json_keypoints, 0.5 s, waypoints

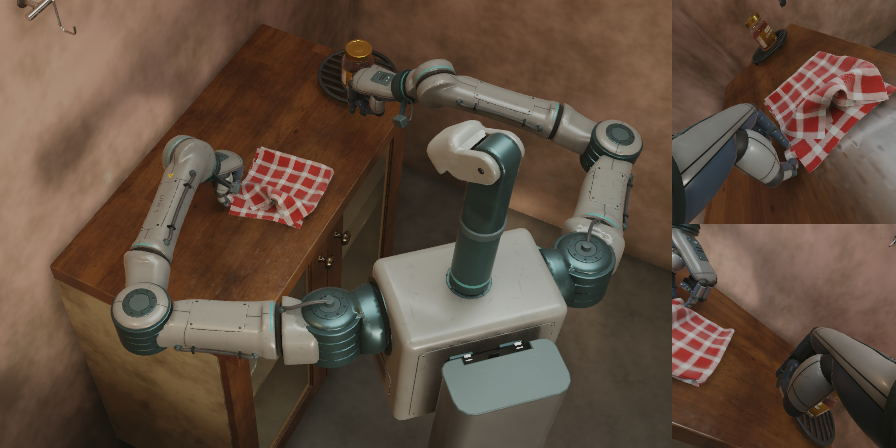R 620 7 1010, 25 23 -94, 70 63 34, 0, tips 22 45 80, 18 50 119, 6 37 88, -8 32 78, -20 32 71. L 546 282 915, -3 2 -100, -77 64 4, 7, tips 15 -30 122, 16 -66 122, 6 -36 86, -8 -31 79, -18 -32 70. Camera -656 421 2358, 59 -18 -79, -27 -96 1
{"right": {"points": [589.6, -20.9, 1122.8, 613.1, 0.2, 1006.6, 627.1, 12.8, 1013.5], "thumb": [21.7, 44.9, 80.0], "index": [17.9, 50.0, 119.4], "middle": [5.8, 36.6, 87.5], "ring": [-8.4, 31.6, 78.3], "little": [-19.8, 32.3, 70.9]}, "left": {"points": [549.9, 279.9, 1034.7, 536.1, 290.9, 915.2, 556.6, 274.0, 914.3], "thumb": [15.3, -29.5, 122.0], "index": [15.6, -65.8, 122.5], "middle": [6.2, -36.4, 86.4], "ring": [-8.4, -31.0, 78.6], "little": [-17.9, -32.1, 70.1]}}

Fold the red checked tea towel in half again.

{"right": {"points": [589.7, -21.0, 1122.9, 613.3, 0.3, 1006.7, 627.2, 12.9, 1013.6], "thumb": [21.7, 45.5, 80.4], "index": [17.8, 49.7, 119.6], "middle": [5.9, 36.5, 87.1], "ring": [-8.4, 31.5, 78.1], "little": [-19.7, 32.3, 70.8]}, "left": {"points": [550.1, 280.1, 1033.9, 538.6, 289.2, 914.3, 554.0, 276.3, 913.6], "thumb": [15.4, -36.8, 122.1], "index": [16.1, -61.4, 122.1], "middle": [6.2, -36.4, 86.5], "ring": [-8.4, -30.9, 78.3], "little": [-17.7, -32.2, 70.6]}}
